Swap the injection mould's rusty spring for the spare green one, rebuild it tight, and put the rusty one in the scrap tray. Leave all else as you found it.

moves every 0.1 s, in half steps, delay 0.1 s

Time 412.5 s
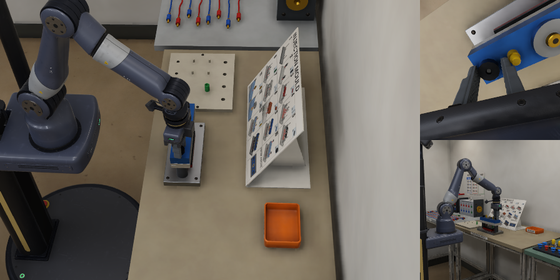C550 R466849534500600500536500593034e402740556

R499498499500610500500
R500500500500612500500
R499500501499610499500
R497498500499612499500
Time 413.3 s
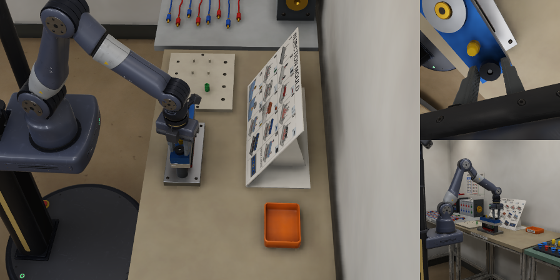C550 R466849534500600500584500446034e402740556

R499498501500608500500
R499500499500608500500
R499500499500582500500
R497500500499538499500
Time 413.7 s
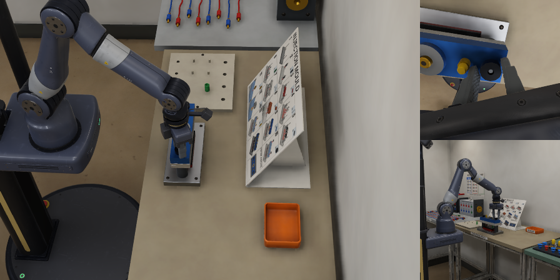C550 R466849534500600501525501403034e402740556

hold
R500498500500500500488
hold
hold
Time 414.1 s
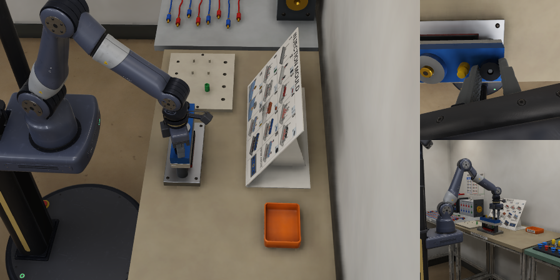C550 R466849534500600500521500402027e402740556

hold
hold
R499500501500470500490
R499500501500426500500
R499500501500398500500
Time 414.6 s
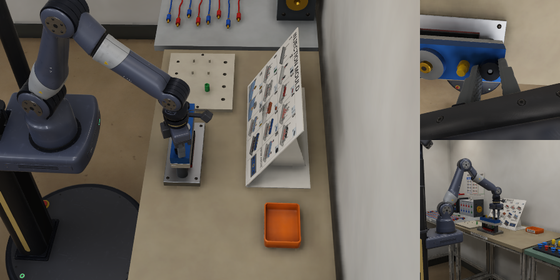C550 R466849534500600500545500411027e402740556

R499498501501388501500
R499498501501390501500
R499498501501390501500
R499498501501390501500
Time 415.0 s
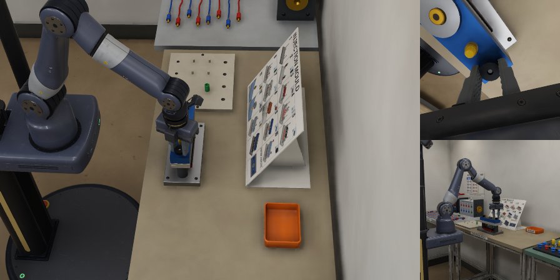C550 R466849534500600500593500464027e402739556

R499498501501390501500
R500498500501390501500
R500498500501388501500
R500498500501390501500
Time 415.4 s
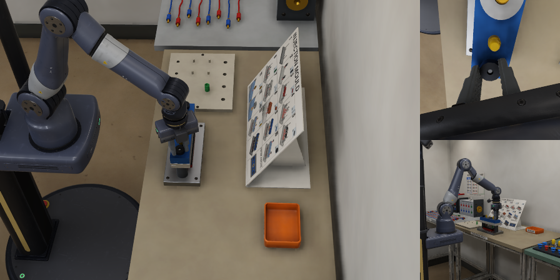C550 R466849534501600500589499545027e401739556

R500498500501388501500
R501498501501390501500
R501498501501390501500
R501498501500390500500
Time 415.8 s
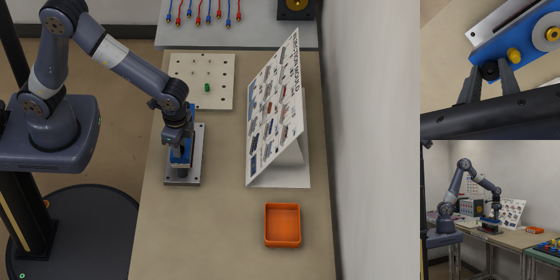C550 R466849534500600500526499597027e402739556

R501498501500388500500
R501498501500390500500
R501498501500390500500
R500498503501390501500
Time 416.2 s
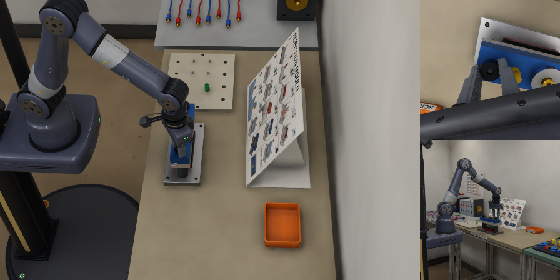C550 R466849534500600500446500584027e402739556

R500498503501388501500
R500498503501390501500
R500498503501392501500
R500498503501390501500
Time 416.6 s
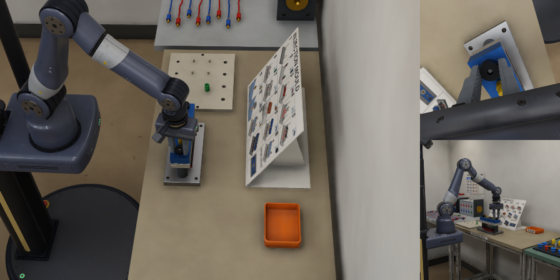C550 R466849534500600500400500506027e402739556

R500498503501388501500
R500498503501388501500
R498498504501390501500
R498498504501418501500
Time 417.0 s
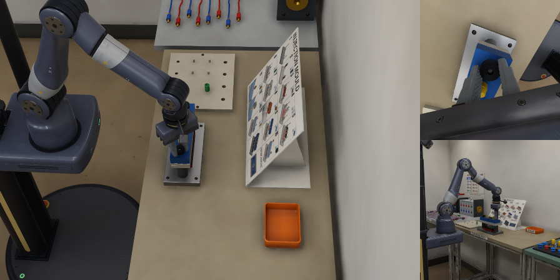C550 R466848534501600500429501430027e402739556

R498498504501464501500
hold
R497498503500500500500
hold
R499498501500500500500
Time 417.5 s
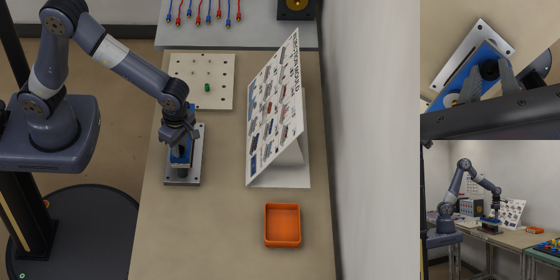C550 R466848534501600500442500419027e401739556

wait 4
R499498501500500500500
hold
hold
hold
R499498501500502500510
R499498501500502500507
hold
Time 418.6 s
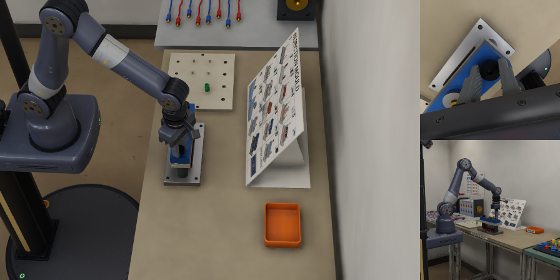C550 R466848534501600500442500418031e402739556

R499500499
R499500499500514500500
R499500501500556500500
R499498501500594500500
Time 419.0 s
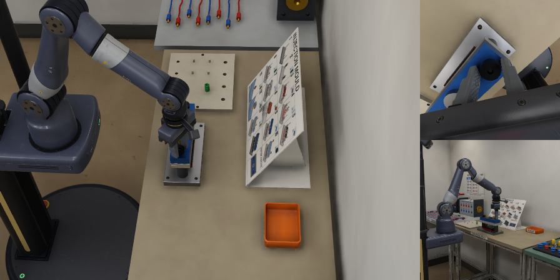C550 R466848534500600500434500425034e402739556

R499498501500610500500
R499500499500610500500
R499500499500610500500
R500500500500610500500
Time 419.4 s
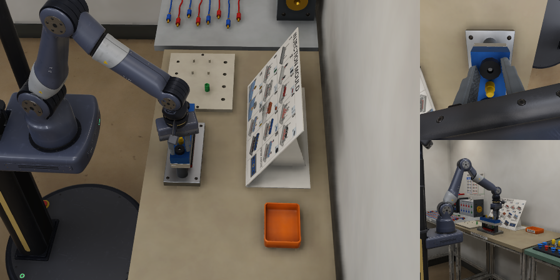C550 R466848534500600500401500486034e402739556

R499498501500610500500
R499498501500610500500
R497498500500612500500
R499500499500612500500
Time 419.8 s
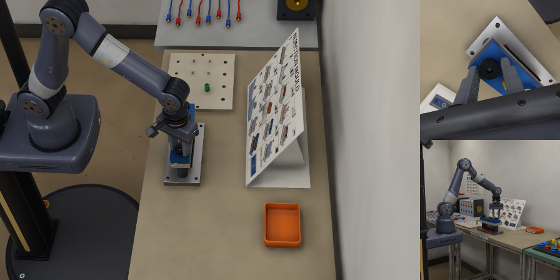C550 R466848534500600501430500572034e402739556

R499500499500610500500
R500500500499612499500
R499498501499610499500
R497498500500610500500
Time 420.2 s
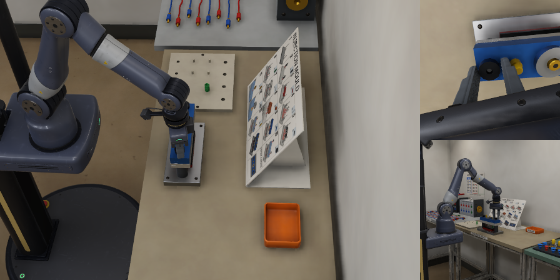C550 R466848534500600500507500600034e402739556

R499500499500610500500
R500500500500610500500
R499500501500608500500
R497498500500610500500
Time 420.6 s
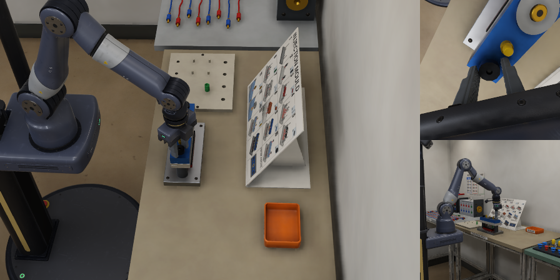C550 R466848534500600500578500562034e402739556

R499498499500612500500
R500498500499610499500
R500500500499608499500
R497500500500608500500
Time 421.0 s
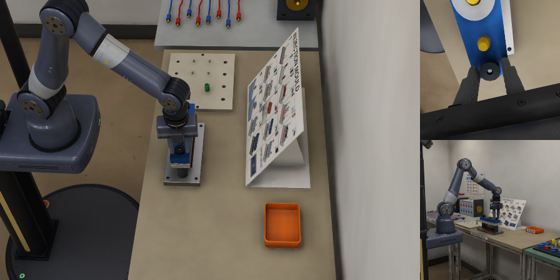C550 R466848534500600500599500483034e402739556

R499500499500612500500
R500500500500610500500
R499498501499610499500
R497498500499596499500
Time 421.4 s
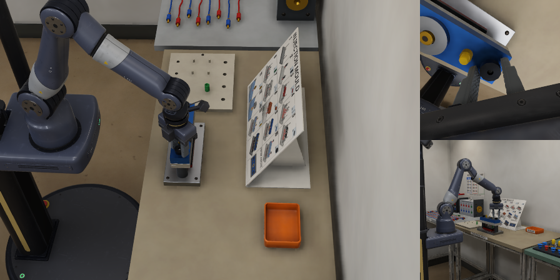C550 R466849534500600501553501415034e402739556

R499498499500554500500
hold
R500500500
R499500501500500500488
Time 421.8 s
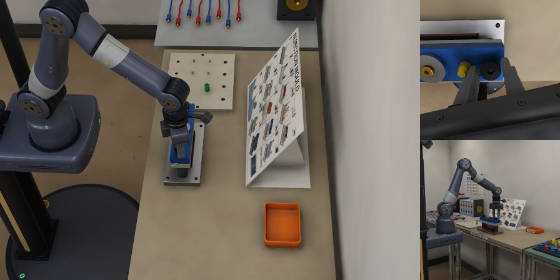C550 R466848534500600501521501402034e402739556

hold
hold
hold
R499500501500486500500
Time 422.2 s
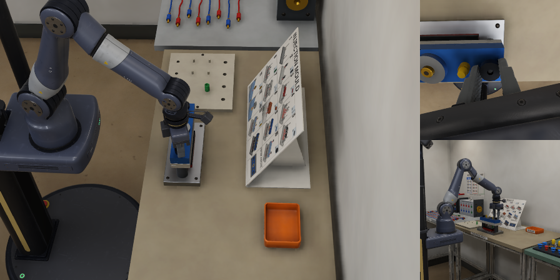C550 R466848534500600500521500402027e402740556

R499500501500444500500
R499500501500406500490
R497500500500392500500
R497500500500388500500
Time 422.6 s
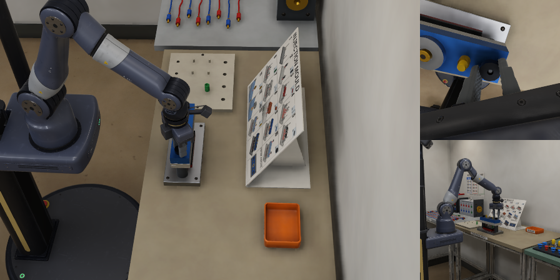C550 R466848534500600500564500423027e402739556

R497500500501388501500
R499500501501390501500
R499500501501390501500
R500498500501390501500
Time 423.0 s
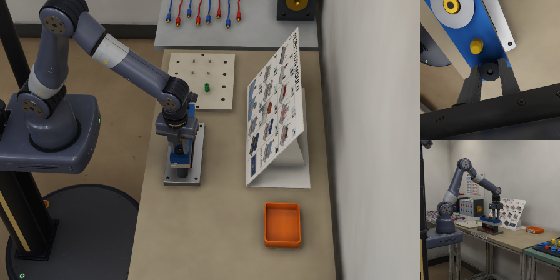C550 R466848534500600500599500486027e402739556

R500498500501390501500
R500498500501390501500
R500498500501388501500
R500498500501390501500
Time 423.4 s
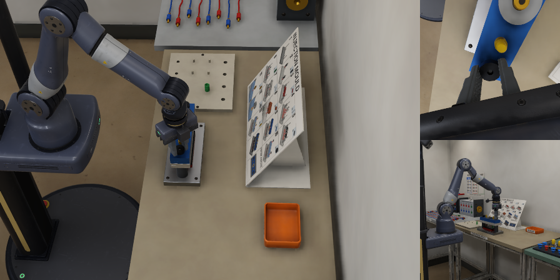C550 R466848534500600500569500572027e401739556

R501498501500390500500
R501498501500390500500
R501498501501388501500
R501498501500390500500
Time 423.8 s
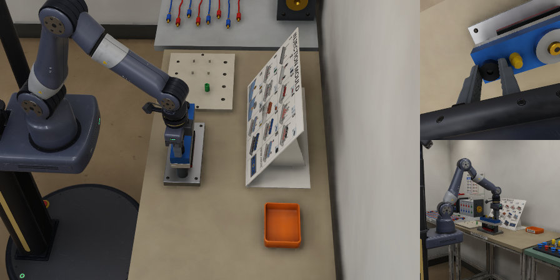C550 R466848534500600500493500600027e401739556

R501498501500390500500
R501498501501390501500
R501498504500390500500
R501498504500388500500
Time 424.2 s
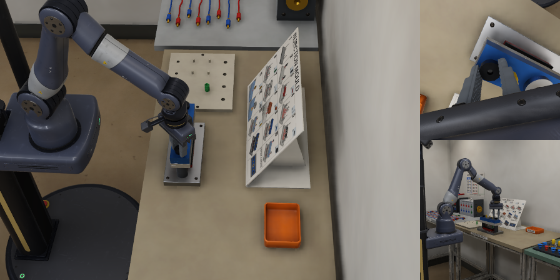C550 R466848534500600500428500570027e401739556

R501498504501388501500
R500498503501388501500
R500498503501390501500
R498498504501390501500
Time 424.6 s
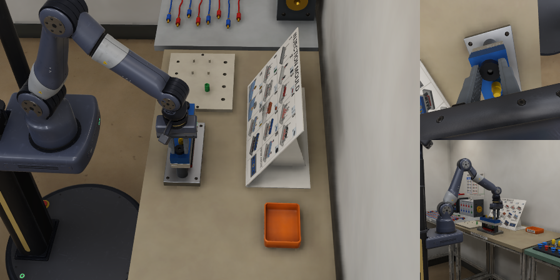C550 R466848534501600500402501482027e401739556

R498498504501390501500
R498498504501402501500
R498498504501446501500
R498498504501482501500
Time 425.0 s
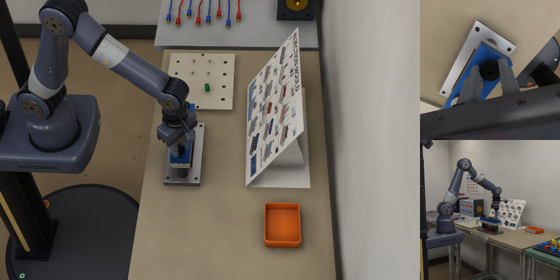C550 R466848534501600500435501424027e401739556

hold
hold
R499498501500500500500
hold
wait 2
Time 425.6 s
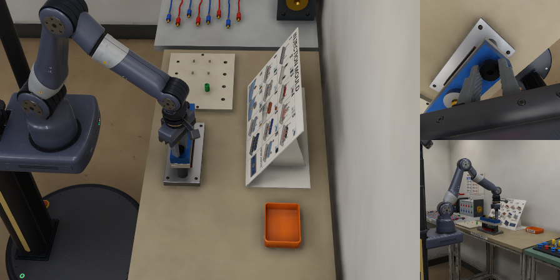C550 R466848534501600500442501418027e401739556

R499498501500500500500
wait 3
R499498501500502500510
R499498501500502500507
hold
R499500499500500500500
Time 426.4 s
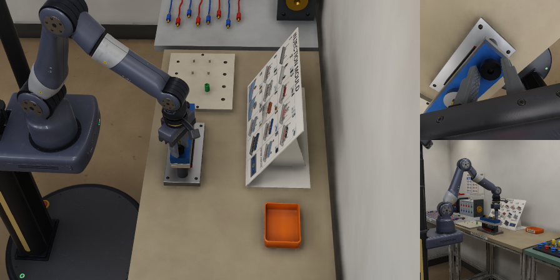C550 R466848534501600500442501419034e401739556

R499500499500504500500
R497500500500540500500
R499498501500582500500
R499498501500606500500
R499500501500610500500
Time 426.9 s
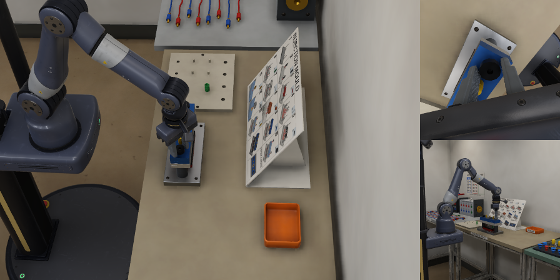C550 R466848534501600500420501440034e401739556

R499500501500610500500
R500500500500610500500
R499498499500610500500
R499498499500610500500
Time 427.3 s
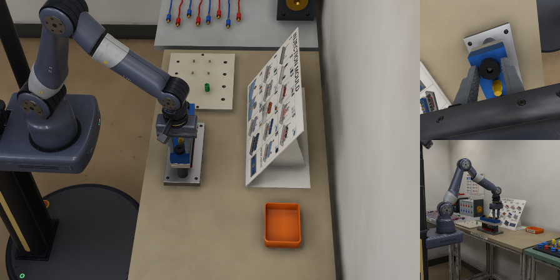C550 R466848534500600500402500519034e402739556

R497498500500610500500
R499500501500610500500
R500500500500608500500
R500500500500610500500
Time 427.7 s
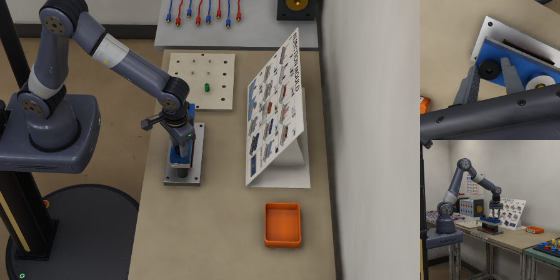C550 R466848534500600500458500591034e402739556

R497500500500610500500
R497498500500610500500
R499498499499610499500
R500498500499610499500
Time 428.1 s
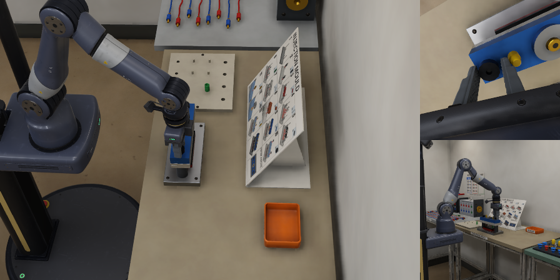C550 R466848534500600501529499596034e402739556

R499500501500610500500
R499500499500612500500
R499500499500610500500
R500498500500610500500
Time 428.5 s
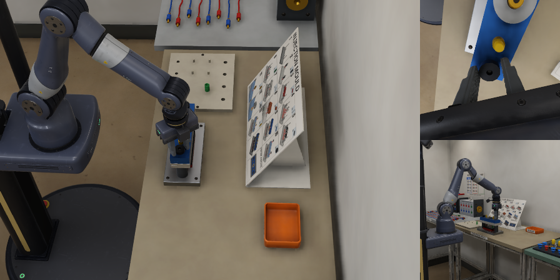C550 R466848534500600500591500542034e402739556

R499498501500610500500
R497500500499610499500
R499500499499610499500
R500498500500610500500
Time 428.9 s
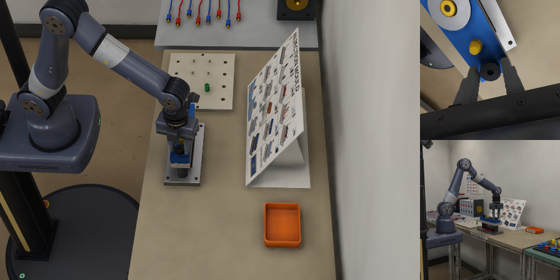C550 R466848534500600500592500461034e402739556

R500498500500610500500
R497500500500608500500
R497500500500572500500
R499498499499528499500
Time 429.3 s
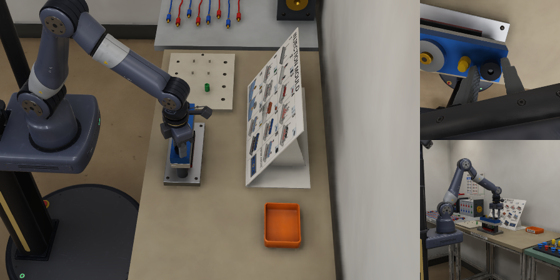C550 R466848534500600501533501406034e402739556

R500498500
R499500501500500500488
hold
hold
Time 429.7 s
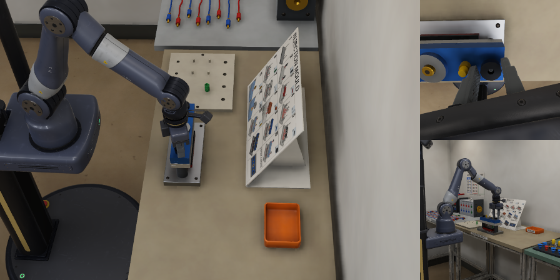C550 R466848534500600500521500402032e401739556

hold
R499498501500496500500
R499498501500462500500
R499498501500418500490
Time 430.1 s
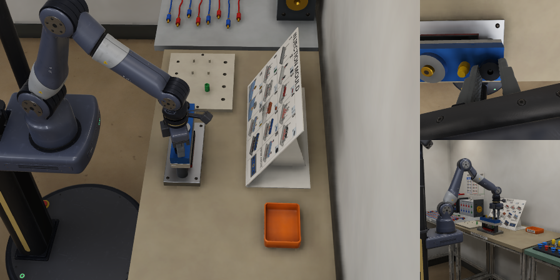C550 R466848534500600500526500403027e401739556

R499498501500394500500
R499498501501390501500
R499498501501390501500
R499498501500388500500
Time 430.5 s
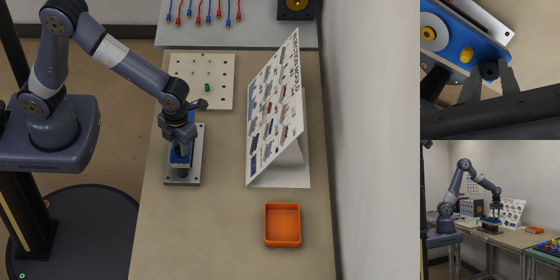C550 R466848534500600500580500440027e401739556

R499498501501390501500
R500498500501390501500
R500498500501390501500
R500498500501390501500
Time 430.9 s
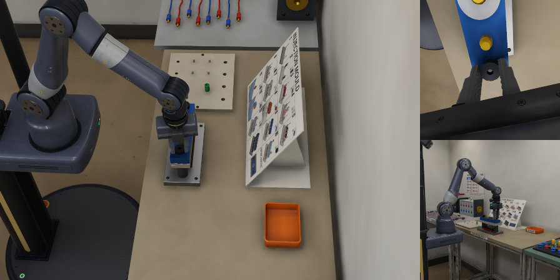C550 R466848534500600500598500520027e401739556

R500498500501390501500
R500498500500390500500
R500498500500390500500
R501498501501390501500
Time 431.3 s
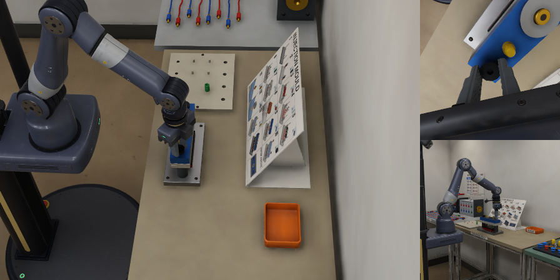C550 R466848534500600500542500591027e401739556

R501498501500388500500
R501498501500388500500
R501498501500388500500
R501498501500390500500
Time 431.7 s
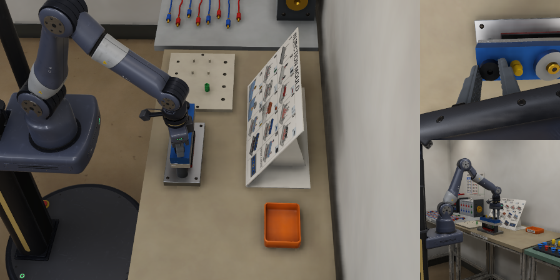C550 R466848534500600500470500595027e401739556

R500498503500390500500
R500498503500390500500
R500498503501392501500
R500498503501390501500
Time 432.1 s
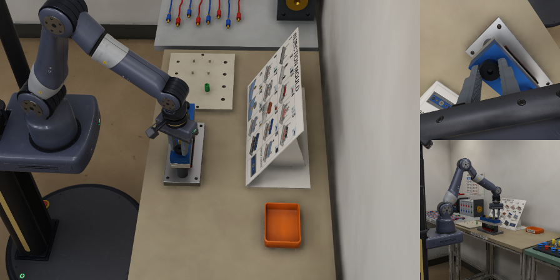C550 R466848534500600500409500541027e401739556

R500498503500390500500
R500498503501388501500
R500498503501392501500
R498498504500392500500
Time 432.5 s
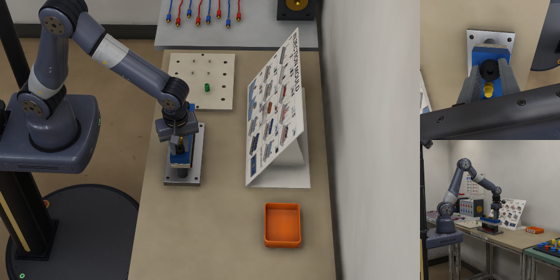C550 R466848534500600500413501451027e401739556

R498498504500426500500
R498498504501472501500
hold
hold
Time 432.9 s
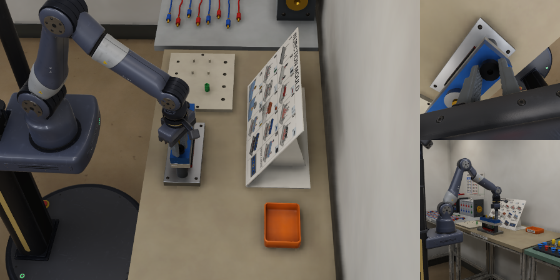C550 R466848534500600500441501419027e401739556

R499498501500500500500
hold
hold
hold
R499498501500500500500
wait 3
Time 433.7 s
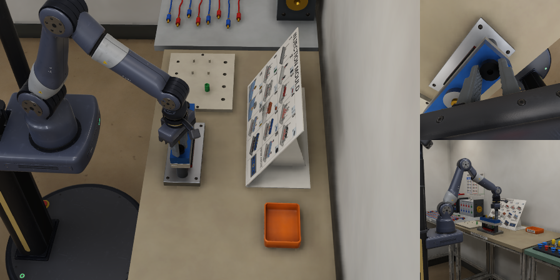C550 R466848534501600500443501418027e401739556

hold
R499498501500502500510
R499498501500502500507
hold
R499500499
R499500499500522500500
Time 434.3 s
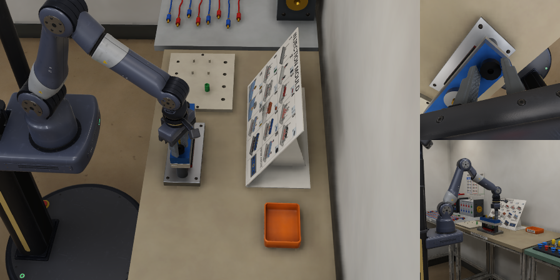C550 R466848534501600500442501418034e401739556

R499500501500562500500
R499498501500592500500
R499498501500604500500
R497500500500604500500
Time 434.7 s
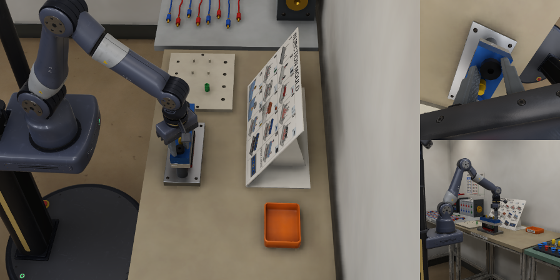C550 R466848534500600500415500448034e401739556

R497500500500604500500
R499498499500604500500
R500498500500602500500
R500500500500604500500
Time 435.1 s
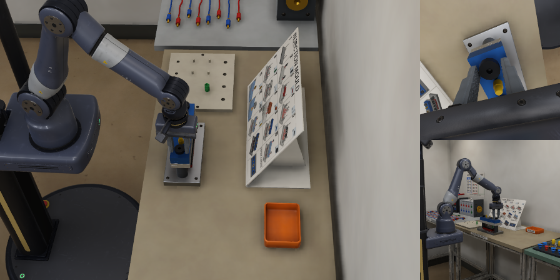C550 R466848534500600500406500533034e401739556

R500500500500604500500
R497500500500602500500
R497498500500604500500
R499498499500604500500
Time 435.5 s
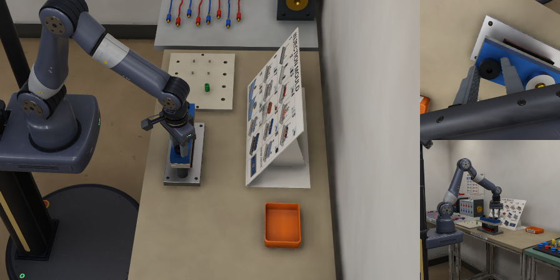C550 R466848534500600501457500590034e401739556

R500500500500602500500
R499500501500604500500
R499498501500604500500
R499498499500602500500
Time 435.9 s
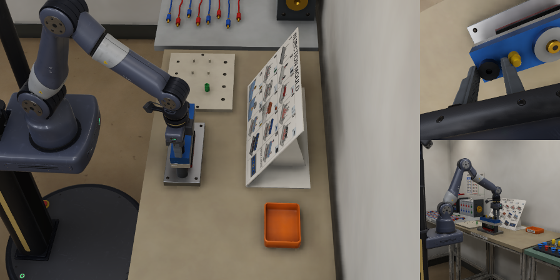C550 R466848534500600501524499597034e401739556

R500500500499604499500
R500500500500602500500
R499498499500604500500
R499500499500604500500
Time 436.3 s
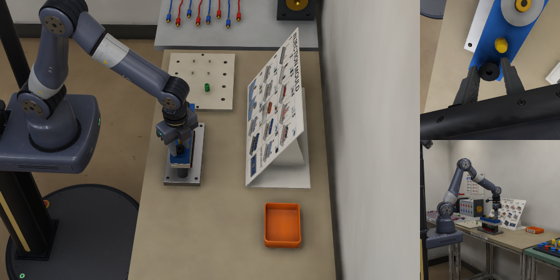C550 R466848534500600501585500552034e401739556

R499500501499604499500
R499498501500602500500
R497498500500604500500
R499500499500584500488
